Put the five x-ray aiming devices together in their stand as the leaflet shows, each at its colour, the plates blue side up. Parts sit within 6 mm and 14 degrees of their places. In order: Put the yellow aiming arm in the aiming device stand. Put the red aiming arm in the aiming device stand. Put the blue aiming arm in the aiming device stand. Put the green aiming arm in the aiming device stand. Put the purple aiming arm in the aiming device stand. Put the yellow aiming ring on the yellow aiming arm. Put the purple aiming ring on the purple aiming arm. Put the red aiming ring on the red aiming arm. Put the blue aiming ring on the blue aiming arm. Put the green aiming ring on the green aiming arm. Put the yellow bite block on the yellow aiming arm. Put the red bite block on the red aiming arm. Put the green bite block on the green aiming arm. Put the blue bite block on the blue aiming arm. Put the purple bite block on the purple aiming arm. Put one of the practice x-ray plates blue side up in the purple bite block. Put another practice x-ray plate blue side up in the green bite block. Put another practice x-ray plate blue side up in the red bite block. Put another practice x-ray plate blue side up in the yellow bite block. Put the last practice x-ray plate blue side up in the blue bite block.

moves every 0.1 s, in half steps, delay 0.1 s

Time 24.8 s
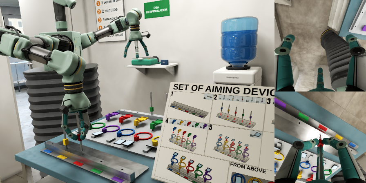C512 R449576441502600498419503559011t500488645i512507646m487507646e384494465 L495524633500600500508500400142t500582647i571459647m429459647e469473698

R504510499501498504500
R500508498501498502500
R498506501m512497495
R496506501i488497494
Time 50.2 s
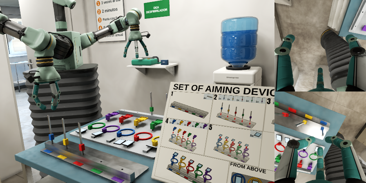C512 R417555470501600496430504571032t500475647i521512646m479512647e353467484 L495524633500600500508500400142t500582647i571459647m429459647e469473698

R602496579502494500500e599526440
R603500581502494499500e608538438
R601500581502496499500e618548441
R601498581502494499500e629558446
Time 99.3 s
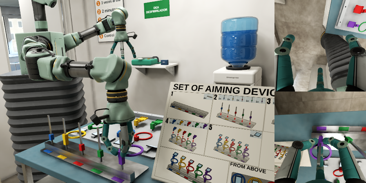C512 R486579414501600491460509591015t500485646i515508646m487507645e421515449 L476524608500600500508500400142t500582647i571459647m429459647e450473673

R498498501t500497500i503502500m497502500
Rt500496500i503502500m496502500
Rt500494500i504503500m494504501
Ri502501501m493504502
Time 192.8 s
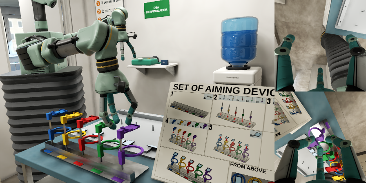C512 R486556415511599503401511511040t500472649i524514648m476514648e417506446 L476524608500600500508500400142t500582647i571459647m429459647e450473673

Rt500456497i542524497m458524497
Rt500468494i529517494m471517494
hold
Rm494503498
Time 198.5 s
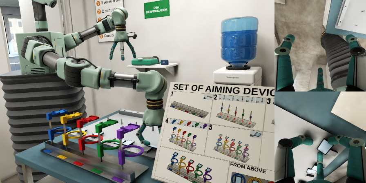C512 R514598459500600500439500421044t500471632i527515633m473515633e444526469 L476524608500600500508500400142t500582647i571459647m429459647e450473673

R499486506500496500500m504500498
R500478508500490500500i496500498
R505478514500478500500i496499498m505500498
R508486518500468500500i495499498
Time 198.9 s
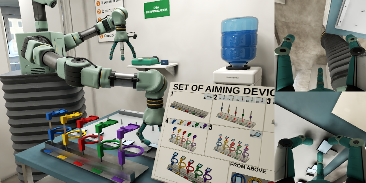C512 R514596460500600500441500419044t500471632i527515633m474515633e445525469 L476524608500600500508500400142t500582647i571459647m429459647e450473673

R511498523500464500500
R509506521500468500500m504499499
R505514514500478498500
R500518508t500496501i499502500m500501500
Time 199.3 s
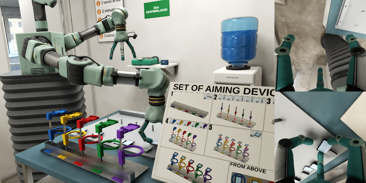C512 R516596463499600500459500409043t500471632i526515633m475515633e447525472 L476524608500600500508500400142t500582647i571459647m429459647e450473673

R497514503t500495502i500502501m500501501
R497502505t500497501m499501501
R497494505t500497503i503502504m497502504
R497490505i504502504m496502504
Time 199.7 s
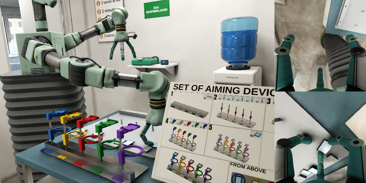C512 R517599464500600500461500408047t500467634i526516633m474516633e447526472 L476524608500600500508500400142t500582647i571459647m429459647e450473673

R497484503
R497480503i503501501m497501501
R496482501i502500500m499500500
hold
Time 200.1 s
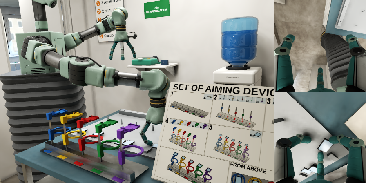C512 R517596464500600500461500408054t500465636i530518637m470518637e447525472 L476524608500600500508500400142t500582647i571459647m429459647e450473673

Rm500499499
hold
hold
R494490500500514500500t500504496i496497495m504498496
R488484497500528500500
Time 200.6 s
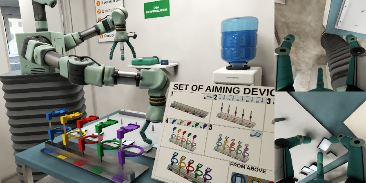C512 R517596464500600500461500408054t500465636i531518637m470517636e447525471 L476524608500600500508500400142t500582647i571459647m429459647e450473673

R485480494500538500500i496497497m504498497
R483480494500540500500
R483480494500542500500t500501500
R483478496500542500500t500498502i498499499m502499499
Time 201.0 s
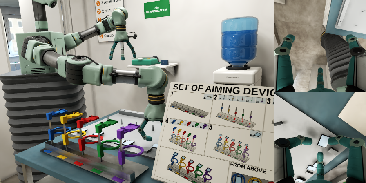C512 R515593462500600500442500418044t500469632i526515633m474515632e444523468 L476524608500600500508500400142t500582647i571459647m429459647e450473673

R483478496500542500500t500501501i495498498m505497498
R483480494500538500500t500499500i499500500m501500500
R488486497500526500500t500502498i497499499m502499499e500504500
R492492498500514500500t500502499i502501501m498501501e505506505
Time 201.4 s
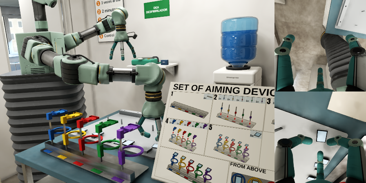C512 R513590461500600500424500435040t500469633i523514632m477514632e442523465 L476524608500600500508500400142t500582647i571459647m429459647e450473673

Rt500501500i499499500m500499500e506510510
Rt500503499i497498499m503498499
R497496503t500500501i502501501m498501501
hold
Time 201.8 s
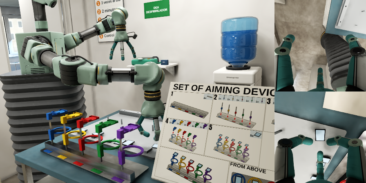C512 R512590461500600501422500438038t500471632i522513632m477513631e441524465 L476524608500600500508500400142t500582647i571459647m429459647e450473673

Rt500499500
hold
hold
hold
R498516501500502500500
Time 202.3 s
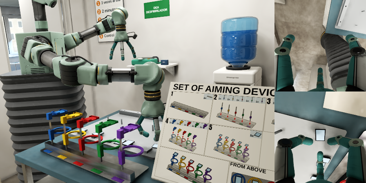C512 R512590461500600501422500438042t500471632i525515633m475514633e441524465 L476524608500600500508500400142t500582647i571459647m429459647e450473673

R500534502500506500500
R500546502
R500540502
R498526501
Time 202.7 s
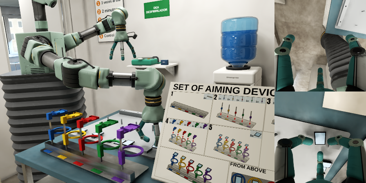C512 R513597461500600501420500440042t500471632i525515633m475514633e443527468 L476524608500600500508500400142t500582647i571459647m429459647e450473673

hold
hold
Rt500505501i496498500m504498500
Rt500506501i496497500
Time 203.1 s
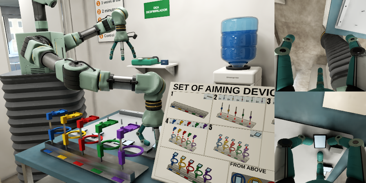C512 R513599461500600501420500440042t500471632i525515633m475514633e443528468 L476524608500600500508500400142t500582647i571459647m429459647e450473673

R497496503t500505500i495497500m504498500
Rt500501499i498498499m501499499
Rt500502498i496497497m502499498
hold
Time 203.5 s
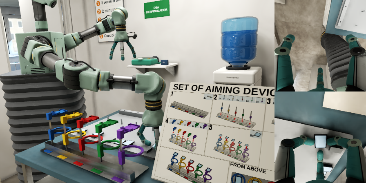C512 R513599461500600501420500440035t500474633i523514633m479512632e443528468 L476524608500600500508500400142t500582647i571459647m429459647e450473673

Rt500503498i496496497m503499499
Ri497496498m502499500
hold
hold
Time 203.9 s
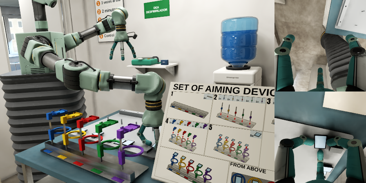C512 R513599461500600501420500440033t500474633i522514633m481511631e443528468 L476524608500600500508500400142t500582647i571459647m429459647e450473673

hold
hold
R496496501
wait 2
R496472501
R493448502498502500500i498495498
R482420500498510500500
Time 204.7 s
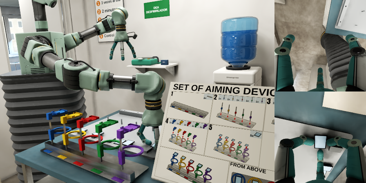C512 R512597461500600501420500440033t500474633i522514633m481511631e443528468 L476524608500600500508500400142t500582647i571459647m429459647e450473673

R464410497498522500500
R446410493500540500500
R435418488500554500500
R430424483500566500500
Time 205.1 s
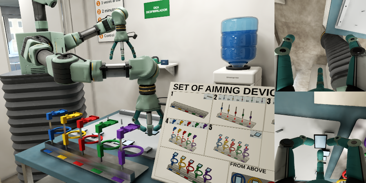C512 R507583460500600499412500453033t500474633i522514633m481511631e436521460 L476524608500600500508500400142t500582647i571459647m429459647e450473673

R432426477499570498500
R437428472498574500500
R445428466498578500500
R454434462498580500500
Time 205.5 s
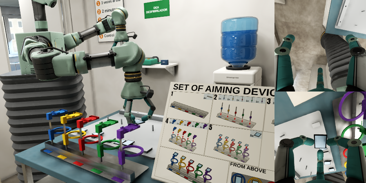C512 R494569454501600498400501500033t500474633i522514633m481511631e423514450 L476524608500600500508500400142t500582647i571459647m429459647e450473673

R463442458498578500500
R472454454498572500500
R483462451498568500500
R492470449498564500500
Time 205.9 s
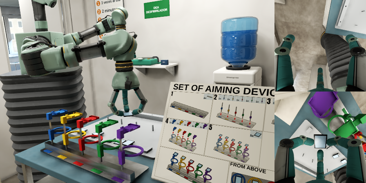C512 R490561447501600497408502539033t500474633i522514633m481511631e419511448 L476524608500600500508500400142t500582647i571459647m429459647e450473673

R499478446498564501500
R507486446498564501500
R514492446498564501500
R517494447496568501500e546486524
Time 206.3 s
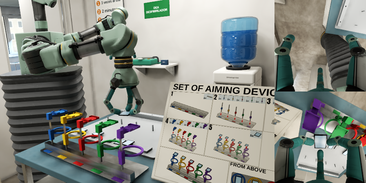C512 R490558437499600496430502571033t500474633i522514633m481511631e420510448 L476524608500600500508500400142t500582647i571459647m429459647e450473673

R519496449496566501500e551478527
R520500453496548499500e549480529
R518502461
R510502476498508500500
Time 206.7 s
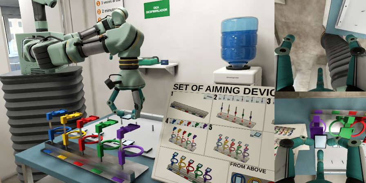C512 R494558428497600496459502591033t500474633i522514633m481511631e428507452 L476524608500600500508500400142t500582647i571459647m429459647e450473673

hold
hold
hold
hold
hold
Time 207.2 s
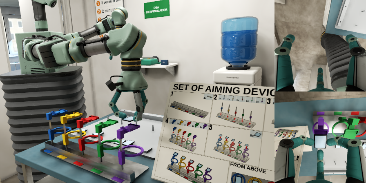C512 R495559426496600495460503592033t500474633i522514633m481511631e431506454 L476524608500600500508500400142t500582647i571459647m429459647e450473673

hold
R497502503500498490500
R495506503502496482500
R492508500504496476500
R492508500504496476500
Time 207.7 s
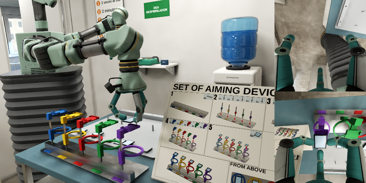C512 R495560426503600496459505591033t500474633i522514633m481511631e428507452 L476524608500600500508500400142t500582647i571459647m429459647e450473673

R493510502502498482500
R497510503
R497510503
R499508504
